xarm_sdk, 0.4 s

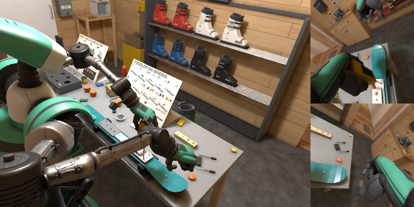R 300 -478 226, 2 0 -100, 92 -38 2, 6, tips 17 32 107, 18 63 108, 6 44 74, -10 40 66, -21 39 59. L 344 -257 214, 0 -3 -100, -44 90 -3, 36, tips 10 -22 124, 22 -72 125, 5 -73 126, -13 -64 121, -28 -68 109. Base. Camera -129 -749 817, 61 57 -55, 71 -71 5
right.set_servo_cartesian([300.2, -478.5, 226.4, 179.1, -0.1, 67.7])
right.set_gripper_position(57)
right.move_thumb(17.3, 31.7, 106.8)
right.move_index(17.8, 62.5, 107.6)
right.move_middle(6.3, 43.7, 74.3)
right.move_ring(-9.7, 40.3, 65.7)
right.move_little(-21.0, 39.1, 59.5)
left.set_servo_cartesian([344.4, -257.2, 214.0, -178.4, -0.5, -153.7])
left.set_gripper_position(316)
left.move_thumb(10.4, -21.7, 123.7)
left.move_index(21.8, -72.1, 125.4)
left.move_middle(5.2, -72.8, 125.8)
left.move_ring(-12.6, -63.9, 120.8)
left.move_little(-27.8, -67.6, 109.5)
base.move(0.0, 0.0, 0.0)

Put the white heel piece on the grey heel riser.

right.set_servo_cartesian([300.3, -478.0, 226.4, 179.1, -0.1, 67.7])
right.set_gripper_position(51)
right.move_thumb(17.4, 32.3, 106.9)
right.move_index(17.6, 62.7, 107.4)
right.move_middle(6.3, 43.9, 74.5)
right.move_ring(-9.8, 40.3, 65.7)
right.move_little(-21.6, 38.9, 59.6)
left.set_servo_cartesian([345.4, -256.7, 215.6, -178.5, 0.0, -150.9])
left.set_gripper_position(179)
left.move_thumb(9.2, -55.8, 111.5)
left.move_index(20.9, -50.9, 119.4)
left.move_middle(5.4, -59.1, 120.9)
left.move_ring(-11.7, -60.5, 119.7)
left.move_little(-27.7, -67.5, 109.4)
base.move(0.0, 0.1, 0.0)
